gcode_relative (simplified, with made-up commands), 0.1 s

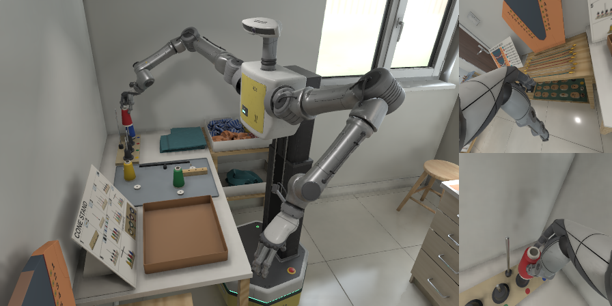R 587 -654 239, 30 16 -94, 46 -89 0, 23, tips 14 22 134, 17 76 136, 7 48 67, -11 47 60. L 378 618 214, 0 0 -100, -92 -40 0, 104, tips 9 10 133, 25 -112 135, 6 -113 135, -11 -113 131. Base. Camera 784 1188 948, -37 -79 -49, -91 42 2

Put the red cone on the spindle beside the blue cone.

T1 G91 G1 X0.3 Y0.4 Z-14.5 A0.0 B0.0 C0.0 S9.0
